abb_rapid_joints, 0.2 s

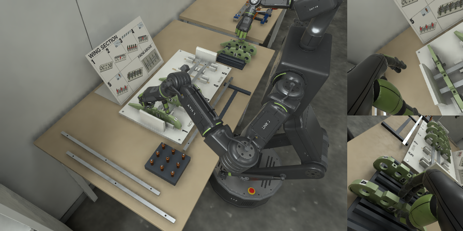R joints 74 97 -83 100 131 -78 -90, 308 -427 71, 0 5 -100, 9 99 5, 22, tips 15 28 125, 24 66 126, 7 65 126, -10 40 66, -21 39 60. L joints 92 78 -78 109 75 -71 33, 486 376 183, 1 0 -100, -100 0 -1, 94, tips 15 8 124, 24 -101 125, 7 -101 125, -10 -40 66, -21 -39 60. Torso joints 380. Base. Camera 162 886 884, 27 -56 -78, -90 -43 0
T_ROB_R: MoveAbsJ [73.8,96.9,-83.0,99.6,131.1,-77.9,-90.1], vmax, fine, tool0;
T_ROB_R: g_MoveTo 22.2;
T_ROB_R: Set_thumb [15.3,28.1,124.5];
T_ROB_R: Set_index [24.0,65.6,125.7];
T_ROB_R: Set_middle [6.5,64.9,125.9];
T_ROB_R: Set_ring [-9.8,40.4,66.1];
T_ROB_R: Set_little [-21.0,39.3,59.6];
T_ROB_L: MoveAbsJ [92.0,77.6,-77.7,108.9,75.1,-71.1,33.1], vmax, fine, tool0;
T_ROB_L: g_MoveTo 93.7;
T_ROB_L: Set_thumb [15.2,7.5,124.5];
T_ROB_L: Set_index [23.7,-101.1,125.4];
T_ROB_L: Set_middle [6.6,-101.2,125.1];
T_ROB_L: Set_ring [-9.7,-40.4,65.6];
T_ROB_L: Set_little [-21.3,-38.7,59.9];
Set_torso [380.0];
Set_base [0.0,0.0,0.0];

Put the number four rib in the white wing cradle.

T_ROB_R: MoveAbsJ [72.5,96.5,-84.4,99.3,131.1,-75.7,-91.9], vmax, fine, tool0;
T_ROB_R: g_MoveTo 22.1;
T_ROB_R: Set_thumb [15.3,27.7,124.5];
T_ROB_R: Set_middle [6.6,64.8,125.9];
T_ROB_R: Set_little [-21.0,39.4,59.1];
T_ROB_L: g_MoveTo 93.5;
T_ROB_L: Set_thumb [15.0,7.9,123.9];
T_ROB_L: Set_index [23.7,-100.9,125.5];
T_ROB_L: Set_middle [6.6,-101.1,125.1];
T_ROB_L: Set_ring [-9.8,-40.5,65.4];
T_ROB_L: Set_little [-21.1,-38.7,60.0];
